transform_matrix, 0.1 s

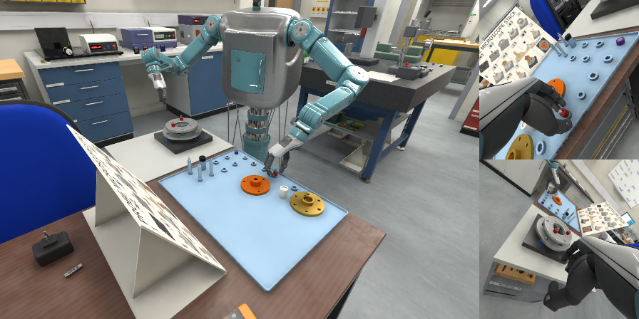R 461 -260 114, 0 1 -100, 53 85 0, 30, tips 16 16 107, 16 78 108, 6 44 74. L 521 394 30, 0 0 -100, -89 46 0, 27, tips 15 -25 124, 24 -68 125, 6 -68 125. Base. Camera 1172 682 514, -70 -48 -53, -58 81 3
right matrix: -0.850 0.527 -0.002 0.461 0.527 0.850 0.005 -0.260 0.004 0.004 -1.000 0.114; gripper: 0.030; thumb: 0.016 0.016 0.107; index: 0.016 0.078 0.108; middle: 0.006 0.044 0.074
left matrix: -0.460 -0.888 0.002 0.521 -0.888 0.460 -0.002 0.394 0.001 -0.003 -1.000 0.030; gripper: 0.027; thumb: 0.015 -0.025 0.124; index: 0.024 -0.068 0.125; middle: 0.006 -0.068 0.125
base: 0.000 0.000 0.000

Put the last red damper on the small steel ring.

left gripper: 0.020; thumb: 0.015 -0.030 0.124; index: 0.024 -0.064 0.125; middle: 0.006 -0.063 0.125
